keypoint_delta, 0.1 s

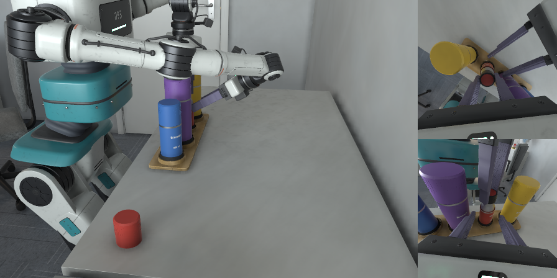R -27 391 1090, -77 54 34, 41 0 91, 70. L -76 347 1108, 0 100 0, 59 0 -80, 42. Base. Camera 501, 0 43 90, 100 0 0

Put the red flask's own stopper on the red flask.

R495503501500500500500500500 L500501500494500508506500493 B500500500
